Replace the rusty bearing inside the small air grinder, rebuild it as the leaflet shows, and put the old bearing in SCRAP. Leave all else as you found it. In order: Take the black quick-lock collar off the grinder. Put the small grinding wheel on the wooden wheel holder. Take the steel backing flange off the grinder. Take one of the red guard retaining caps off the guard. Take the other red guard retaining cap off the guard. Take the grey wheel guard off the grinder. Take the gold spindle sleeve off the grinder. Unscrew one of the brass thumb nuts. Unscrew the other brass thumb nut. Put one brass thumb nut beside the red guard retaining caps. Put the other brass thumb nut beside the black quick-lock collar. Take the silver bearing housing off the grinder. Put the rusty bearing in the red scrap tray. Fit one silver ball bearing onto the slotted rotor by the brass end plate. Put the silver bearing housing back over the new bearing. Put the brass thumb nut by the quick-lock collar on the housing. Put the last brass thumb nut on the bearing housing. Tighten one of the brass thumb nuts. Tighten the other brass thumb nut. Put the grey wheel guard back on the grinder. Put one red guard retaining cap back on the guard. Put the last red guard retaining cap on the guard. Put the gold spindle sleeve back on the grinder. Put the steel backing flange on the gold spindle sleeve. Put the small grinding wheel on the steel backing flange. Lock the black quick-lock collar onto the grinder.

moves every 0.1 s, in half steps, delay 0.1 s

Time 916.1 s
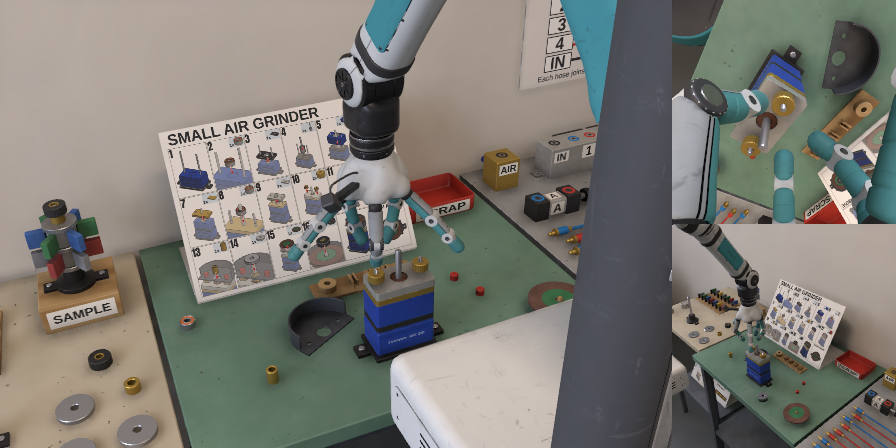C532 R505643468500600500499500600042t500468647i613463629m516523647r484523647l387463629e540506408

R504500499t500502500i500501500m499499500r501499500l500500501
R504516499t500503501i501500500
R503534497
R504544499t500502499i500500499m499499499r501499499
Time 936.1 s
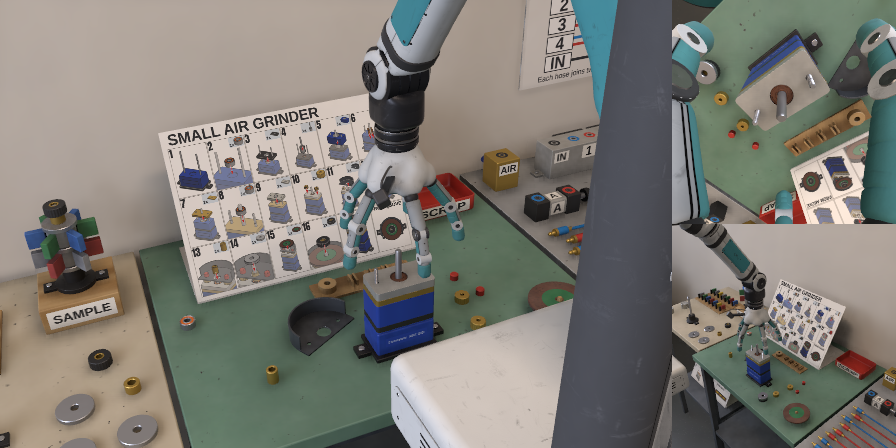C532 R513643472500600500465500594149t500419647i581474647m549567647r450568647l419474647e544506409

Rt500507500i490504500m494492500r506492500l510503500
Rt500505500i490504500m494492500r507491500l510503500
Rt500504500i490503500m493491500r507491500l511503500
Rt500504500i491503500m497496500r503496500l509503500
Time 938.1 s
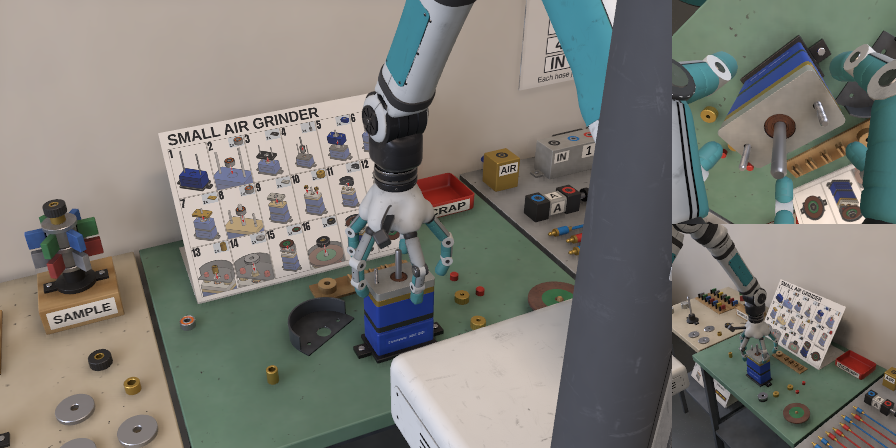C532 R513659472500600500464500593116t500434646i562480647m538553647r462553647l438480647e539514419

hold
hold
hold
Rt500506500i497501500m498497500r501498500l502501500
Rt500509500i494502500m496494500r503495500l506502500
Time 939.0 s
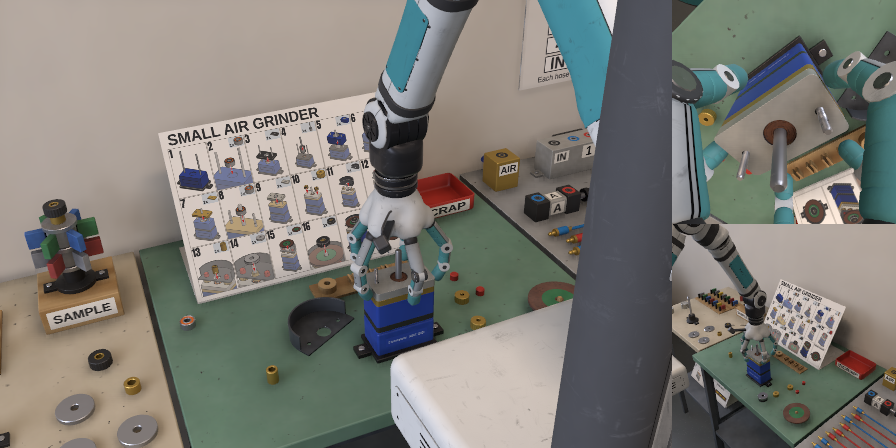C532 R513660472500600500464500593094t500446647i554483647m532545647r467545647l446483647e539514419

R502498499t500509500i501499500m493490500r507490500
Rt500510500m493490500r507490500
Rt500511500m493490500r507490500
Rt500511500m493490500r507490500
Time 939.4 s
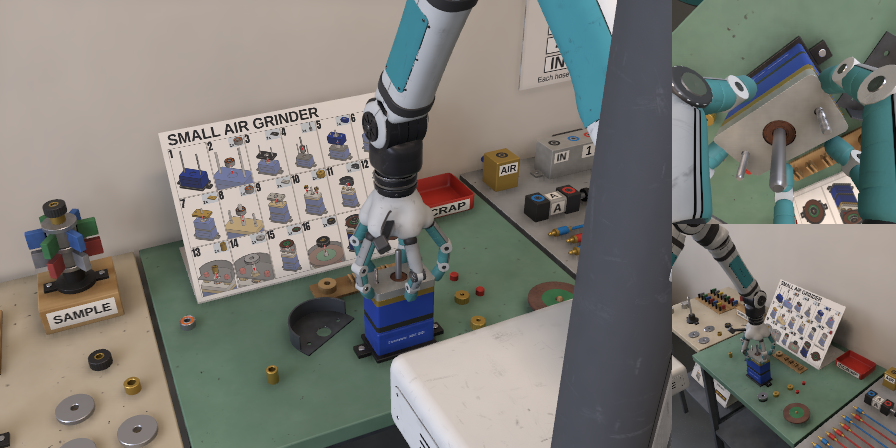C532 R513660472500600500464500593069t500457647i553483647m524533647r475534647l443482647e539514419

Rt500512500m493491500r507490500
Rt500501500i499501500m499498499r501498499l501500500
Rt500513495i481507496m490484492r510485492l519506497
Rt500525487i463512488m481471480r520471480l537512490
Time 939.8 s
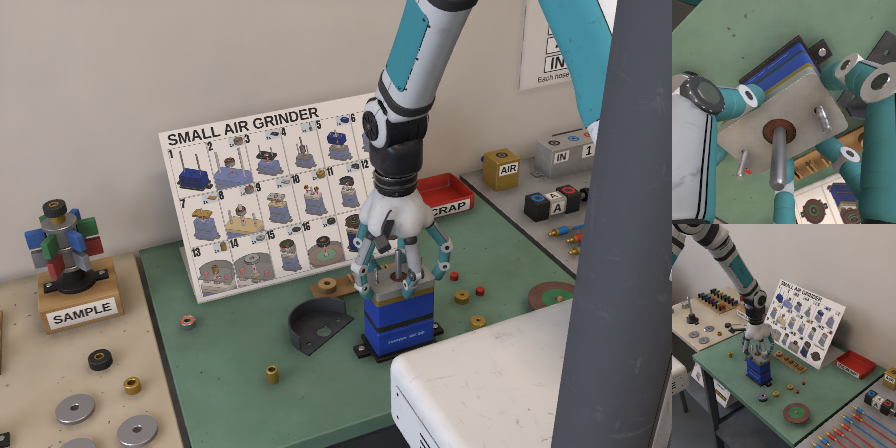C532 R513660472500600500464500593057t500462647i553483647m520530647r479530647l444482647e539514419

Rt500534481i453515480m475463471r525463471l548515482
Rm478464473r521465474
Rm486465477r513466478
Rt500532483m493465481r506466481
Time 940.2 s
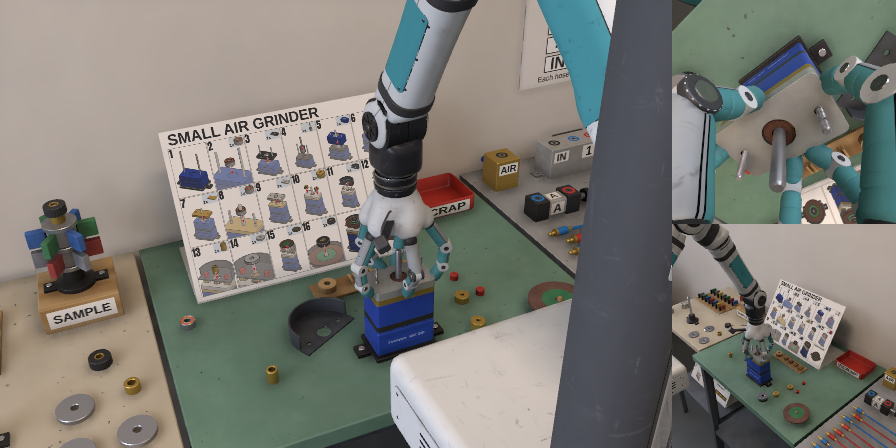C532 R513660472500600500464500593047t500463646i551484646m509528643r491528643l446483646e539514419

R504494499i454513481m495464481r505465481
R504488499i454514481m496464481r504464482l546514482
R504482499m497463481r503464482
R503480497t500533482i454514480m498463481r502464482l546515482
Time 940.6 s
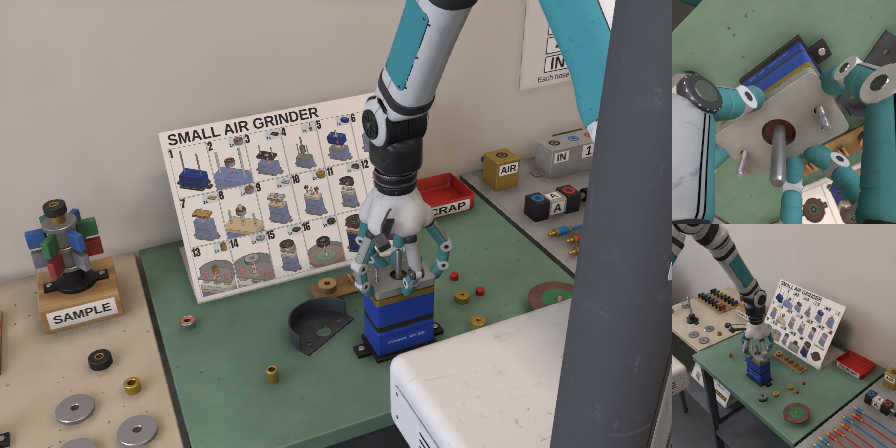C532 R513659472500600500464500593048t500463646i551484646m509527643r491527643l446483646e539513418

R503478497m499463481r501463482
R503476497i454515480m500462481r499463482
R504464499m501462481r498463482l547516481
R504446499m503462482r497462482
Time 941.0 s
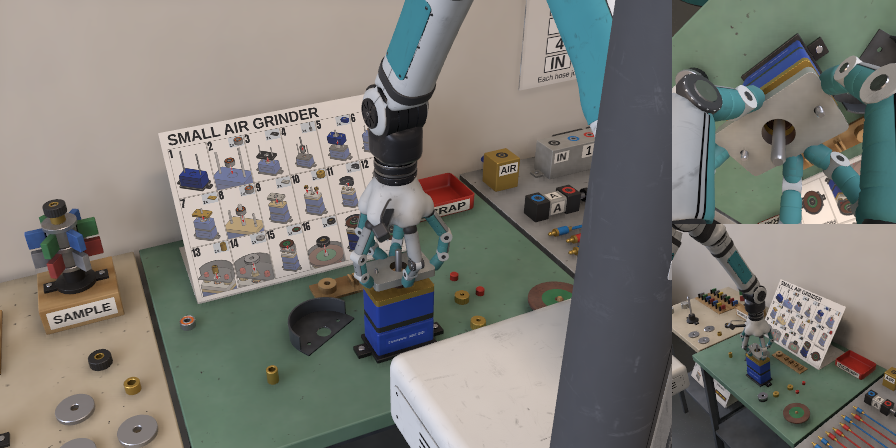C532 R513653472500600500464500593048t500462646i551484646m510527643r490527643l446483646e541510415

R503440497
R503448497m505461482r495462483
R503464501i453516479m506461482r494462482
R501482502
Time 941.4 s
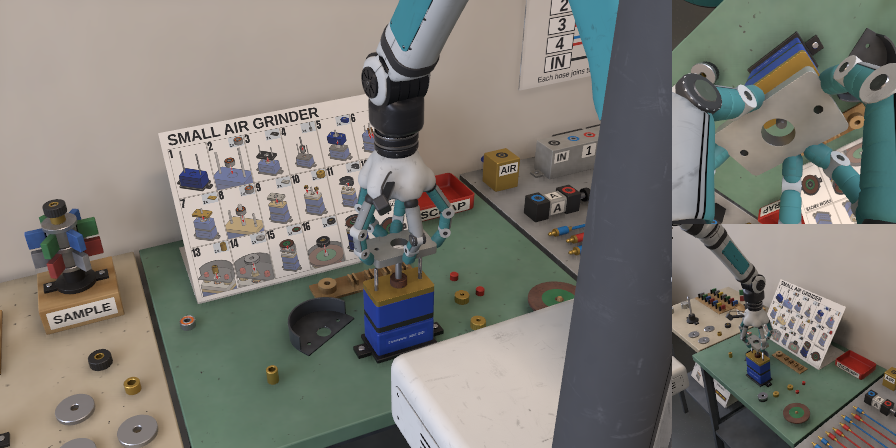C532 R513643472500600500464500593048t500462646i551483646m510527643r490527643l446483646e544506409

hold
R502498499
hold
R498488494
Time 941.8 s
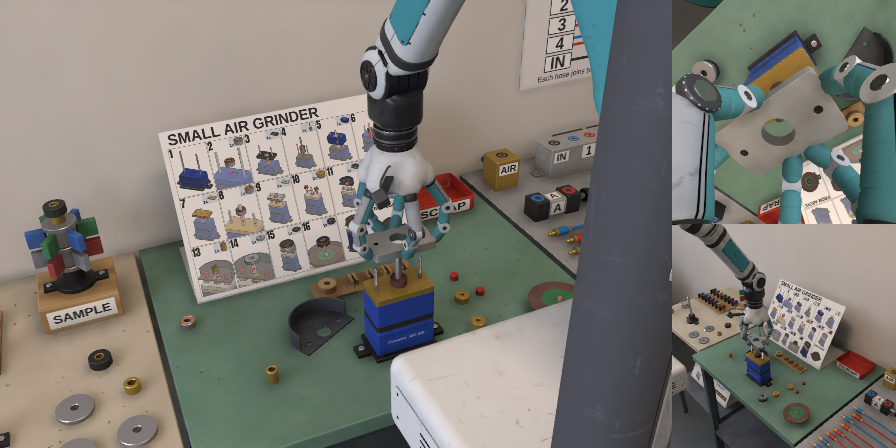C532 R513643472500600500464500593048t500462646i551484646m510527643r490527643l446483646e544506409

R486474486
R464476469
R442494452t500534481m506462483r493462483l547516480
R429524442497500499500
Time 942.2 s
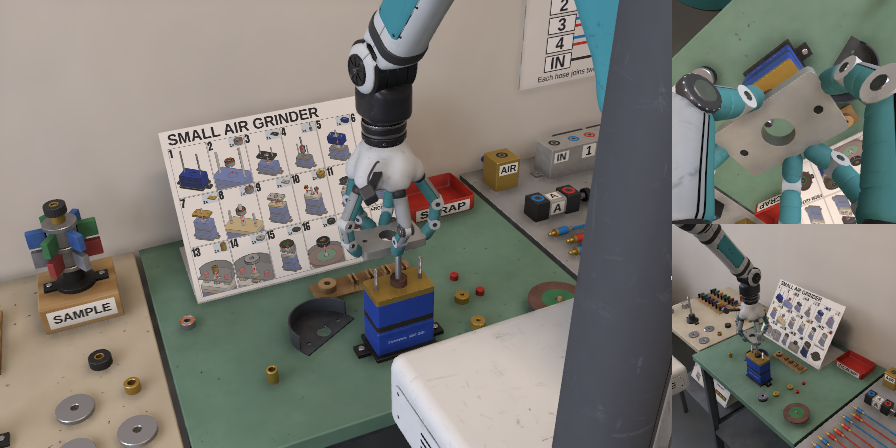C532 R505640466500600500464500593048t500462646i551484646m510527643r490527643l446483646e541504405

R428548445
R436568453
R446580457498500501500
R460590464496500501500
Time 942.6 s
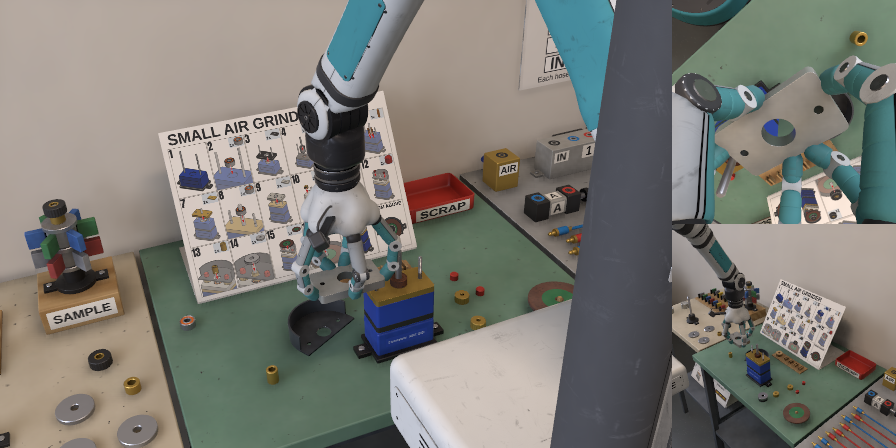C532 R491654456501600499464502593048t500462646i551484646m510527644r490527644l446483646e530510408

R467596472
R477600479498500501500
R485602484
R493594492
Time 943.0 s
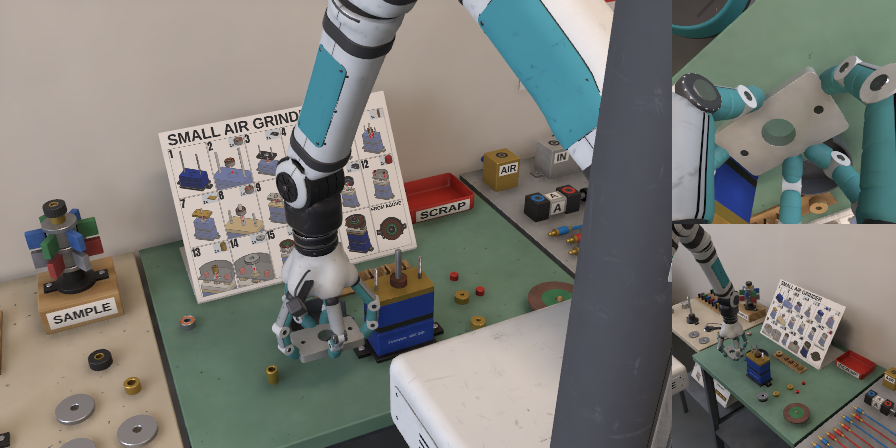C532 R485676451502600497464504593048t500462646i551484646m510527644r490527644l446483646e518524416

R499576496499500503500i452515478m506462483r493462484l548515480
R501552497
R502532499
R504518499
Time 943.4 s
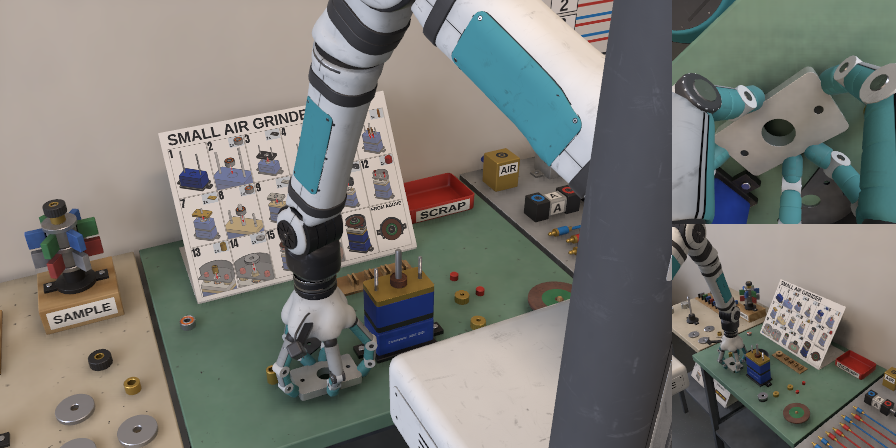C532 R484689451501600496464504593048t500462646i551484646m511527644r490527644l446483646e513533421

R504506499
R504502499500500500500t500534481i452514478m506462484r493463484l546514482
hold
hold
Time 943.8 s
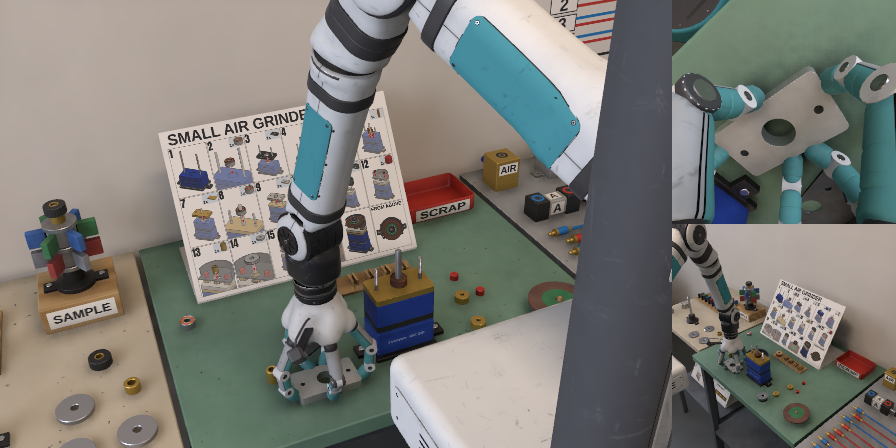C532 R484689451501600497464503593048t500462646i551483646m511527644r490527644l446483646e513534421

R504504499t500519493i473508494m498480493r502480493l525508495
Rt500501500i500500501m499500500r501500500l501500500
Rt500499500m500501500r500501500l500500501
Ri501500500m501501500r499501500l500501500
Rt500500499m502500500r498500500l500501500
Ri501500500m502500500r498500500l499500500
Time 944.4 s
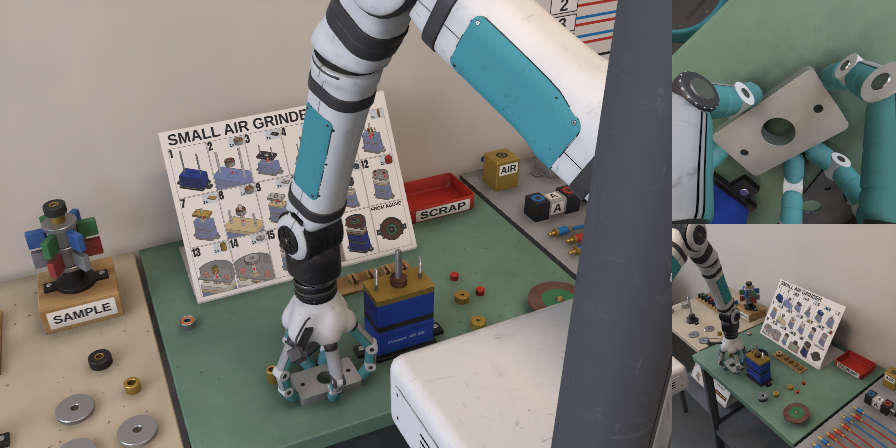C532 R484689451501600496464504593053t500459646i553482646m511529644r490529644l444482646e513534422

Rt500496499i504499500m505503500r495503500l496499500
Rt500488500i509498501m513511502r487511502l491497501
Rt500484500i513496500m520519501r480519501l487496500
Rt500486501i518495500m525525501r475525501l482494501
Rt500489501i518494499m527526499r473526499l481494499
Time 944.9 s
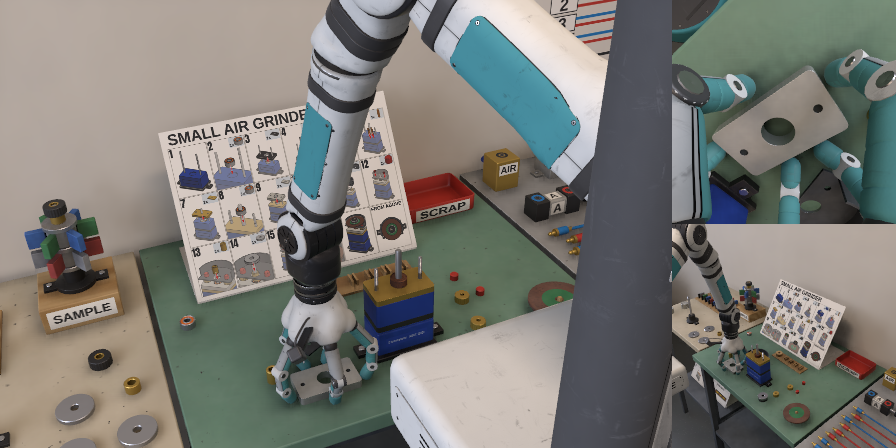C532 R484689451501600497464503593079t500446646i562480647m522538645r478538644l435479646e513534422

Rt500490500i511496499m526525497r473525497l489496499
Ri503499500m521519496r478520496l497499500
Ri498500501m513512497l502500501
R504498499t500498500i497501501m505504499r494505499l504501501
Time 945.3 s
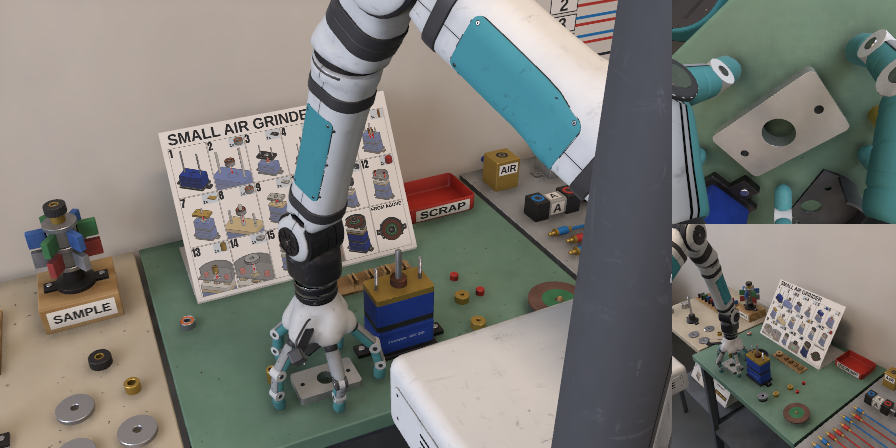C532 R484689451501600497464503593137t500435646i575476646m551565643r449565642l422475646e513534422

R504492499i496501501m491492504r507493504l505501501
R502484499i496501500m486487504r513487505
R502476499m487488504r514487504
R504474499m492492502l502501500
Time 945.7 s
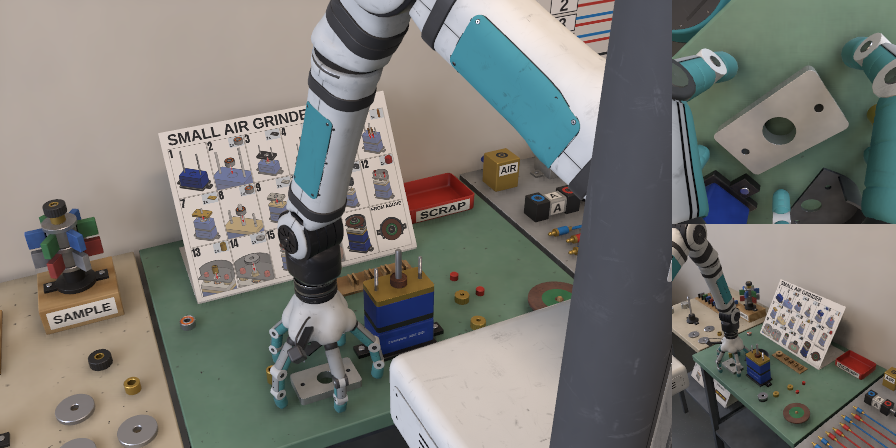C532 R484687451501600496464504593127t500434646i571477647m544559645r455559645l426476647e514532421

R504474499t500501500i499501500
R504480499t500501500i498501500l502501499
Rt500499500i497501500l502501500
Rt500499500i497501500l503501500
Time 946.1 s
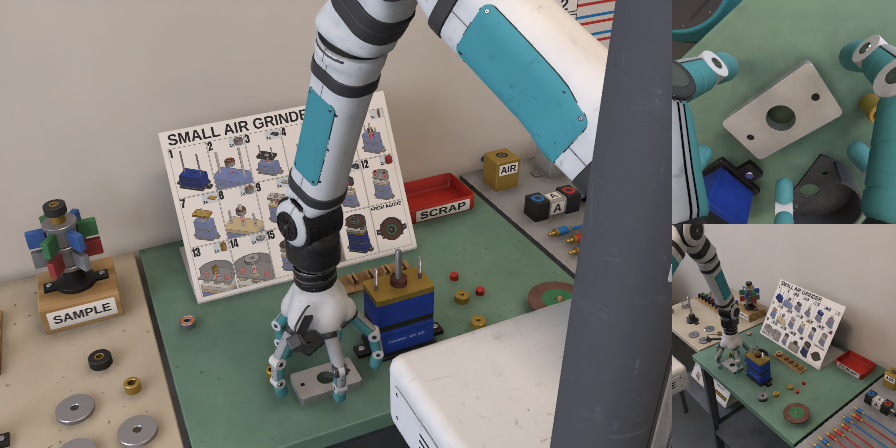C532 R484683451501600496464504593116t500435647i570477646m539554647r461554646l429477647e515529419

Ri497501500
Ri497501500l503501500
Ri497501500l503501500
Ri497501500l503501500
Rt500499500i501500500m500501500r500501500l499500500
Rt500493501i514495500m504506501r496505501l488496499
Rt500488502i529490495m509513501r491512502l474491495
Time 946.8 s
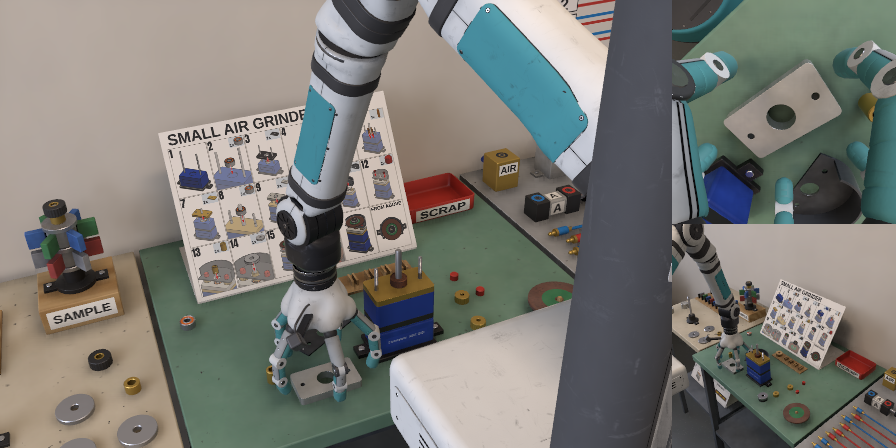C532 R484683451501600496464504593117t500433647i566479646m539554647r461554646l432478647e515529419

Rt500483501i539487487m510514501r489515501l462488487
Rt500485500i534489483m510514499r490513500l468489485
Ri522493486r494508499l478493486
Rt500494499m503504499
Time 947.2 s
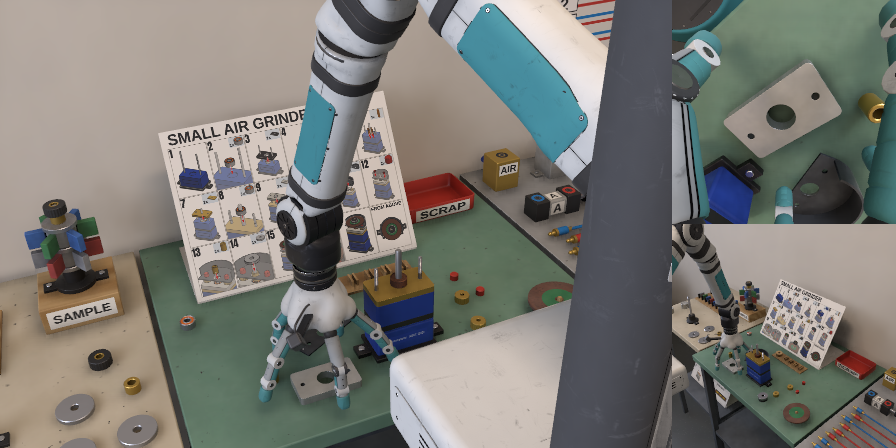C532 R484683451501600496464504593157t500414648i606465634m551571647r449571647l394465635e515529419

Rt500497499
hold
R502486499t500504500m498497500r502497500
R504466500t500508500m496494500r504494500
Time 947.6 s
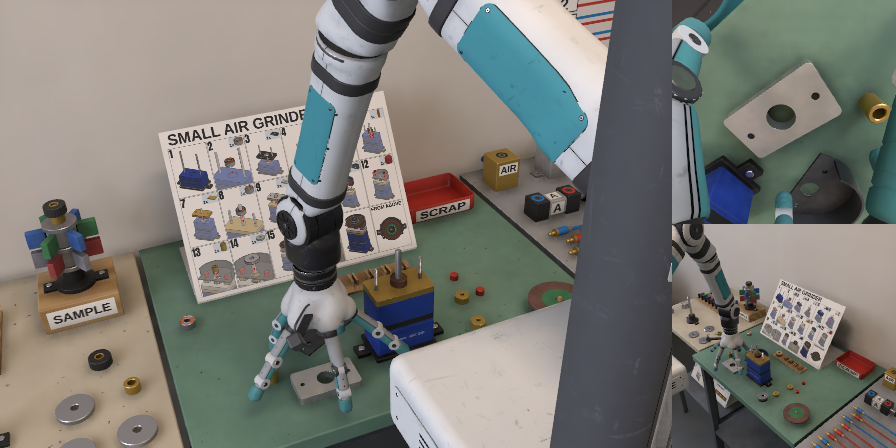C532 R484683451501600496464504593158t500410647i613463629m553573647r447573647l387463629e515529419

R510440503t500511500m494492500r506492500
R516420509503500501500t500510499m494492499r506492499
R526408516t500508499m494492499r506492499
R535406523t500506500m494492500r506492500
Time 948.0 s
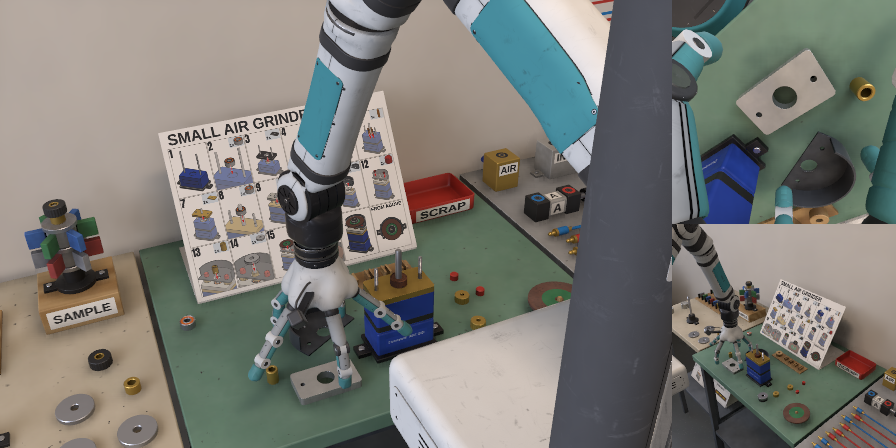C532 R486669452500600498464502593139t500423647i613463629m546563647r454563647l387463629e523518413

R543410528500500500500t500505500m494491500r506492500
R552418533502500499500t500505500m493491500r507491500
R559426541t500507500m493490500r507491500
R567434544502500499500t500507500m493491500r507491500
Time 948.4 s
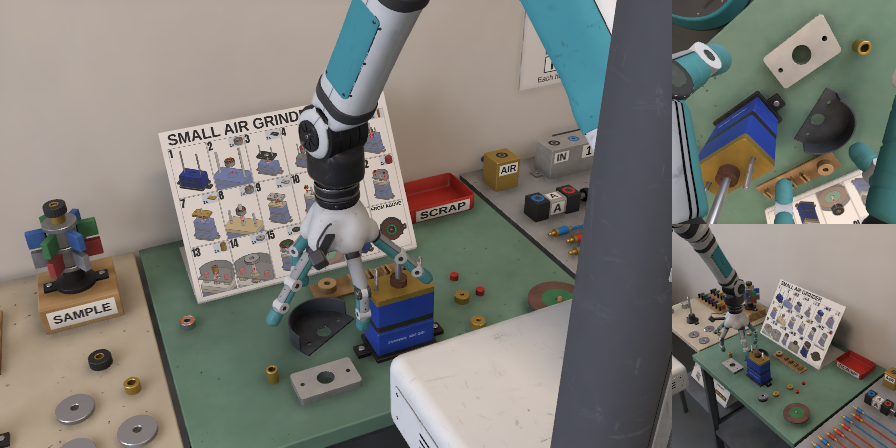C532 R497649460500600499464501593115t500431647i613463629m537551647r463552647l387463629e535508408

R571448547t500508500m493490500r507491500
R570464545502500499500t500508500m493490500r507491500
R559484539t500508500m493490500r507490500
R538504524t500508500m493490500r507490500
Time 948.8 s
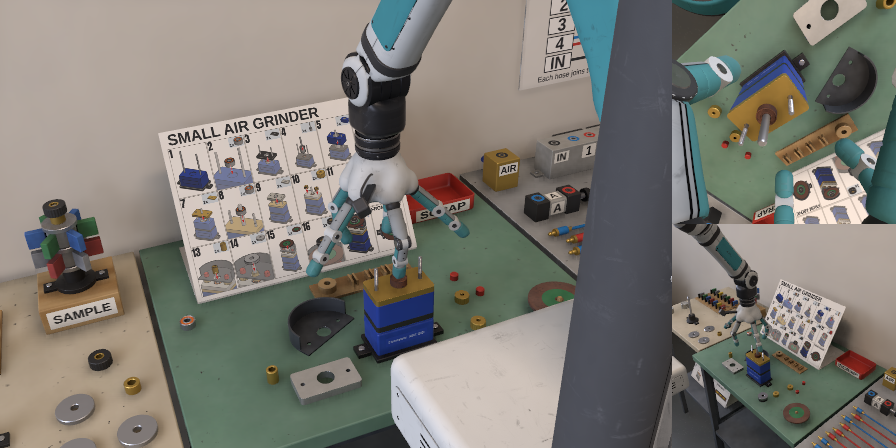C532 R510641469500600500464500593093t500439647i613463629m530541647r469543647l387463629e543505407

R520512511t500509500m493490500r507490500
Rt500510500m493490500r507490500
R504500499t500510500m493490500r507490500
Rt500511500m497496500r503495500
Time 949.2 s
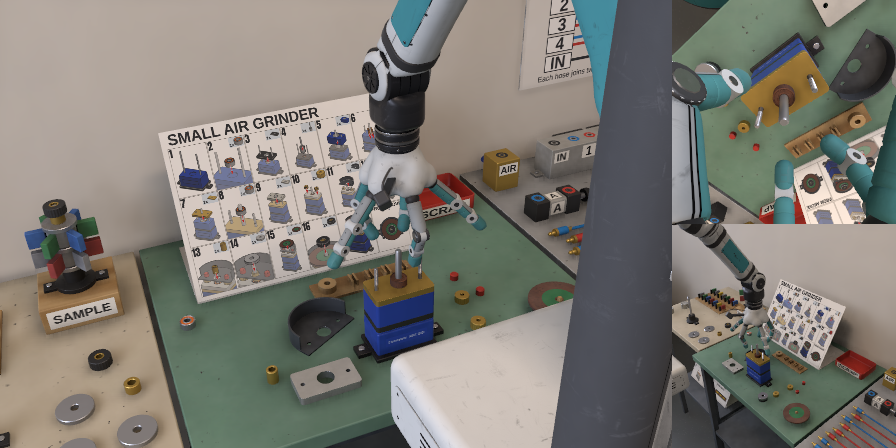C532 R514643471500600500464500593068t500451647i613463629m522530647r477531647l387463629e544506409

Rt500511500m497496500r503495500
Rt500511500r502497500
R502498499501500502500t500511500
Rt500508497i498501502m494492497r506492497l502501502
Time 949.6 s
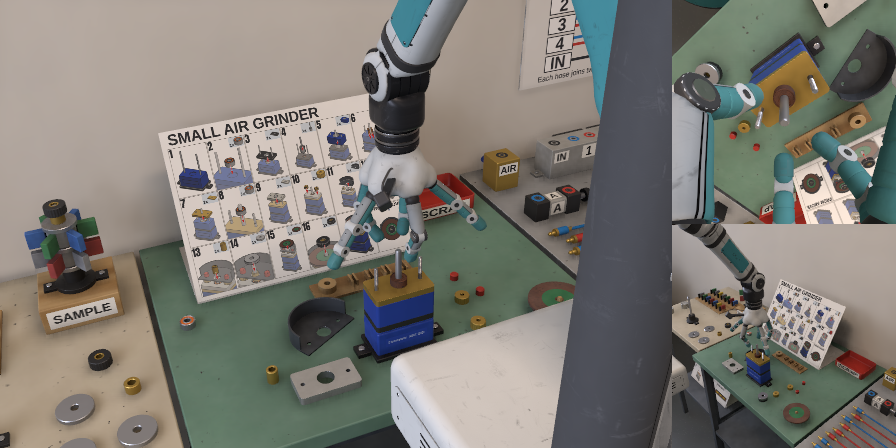C532 R514643471500600500464500593050t500464647i613463629m519525647r481526647l387463629e544506409

Rt500501500i501500500m499499500r501499500l500500499
R504508499t500501500l500500499
R501524497500502500500t500507498i498500501m497496498r503496498l501500501
R501540497t500500501i499500500m501502500r499502500l499500499
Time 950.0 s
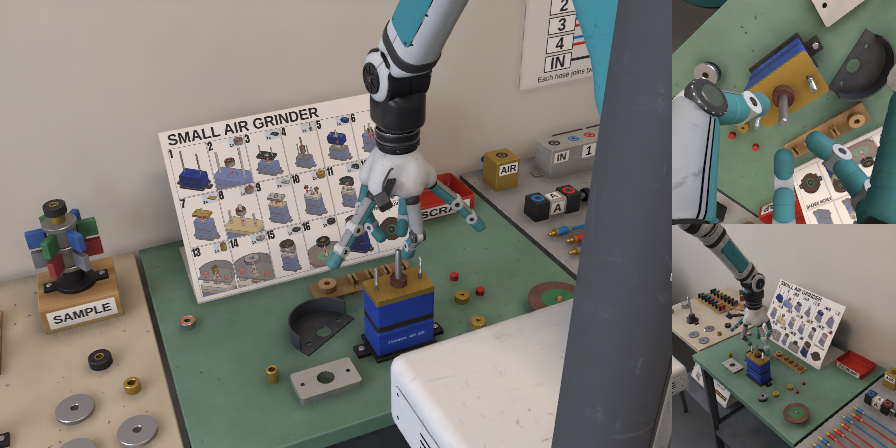C532 R514645471500600500464500593043t500469646i613463629m517523646r483523646l388464629e543507410

R502548499t500501500m500500499r500500499
R502550499t500497502i504499496m503503502r498503502
R504542499i504499496r499502501
R504532499
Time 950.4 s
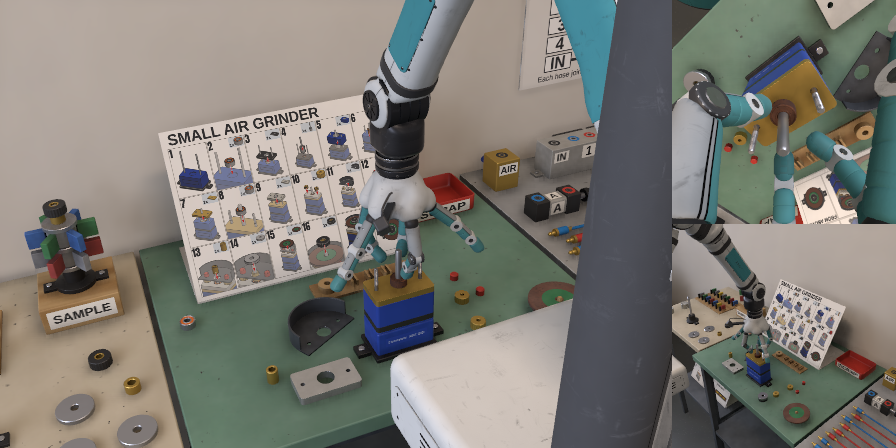C532 R513655471500600500465500594042t500470646i609465633m517523646r483523646l388464629e540511416

R502524499m500501500l500500501
R502514499
Rl500500501
hold
